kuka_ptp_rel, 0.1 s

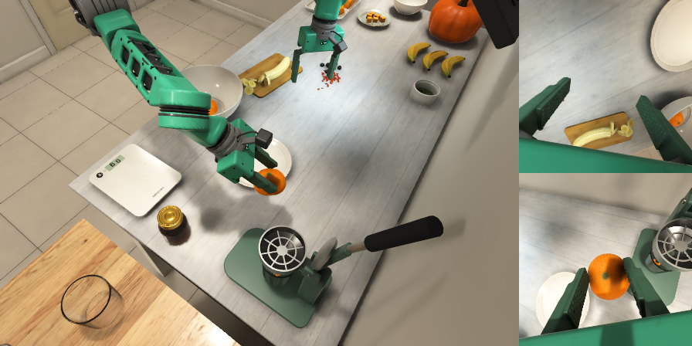R joints 31 -11 29 76 57 -84 147, 514 -403 1012, 60 24 -77, 36 -93 0, 52. L joints -23 20 -2 77 147 115 -67, 477 9 973, -1 -10 -100, -79 -61 7, 104. Torso joints 526. Base. Camera 627 -767 1564, -21 54 -82, 92 39 2

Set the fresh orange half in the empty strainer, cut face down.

R: PTP_REL {A1 0.70, A2 3.40, A3 -0.47, A4 -2.98, A5 -1.11, A6 1.17, A7 0.49}
R: GRIP(39.3)
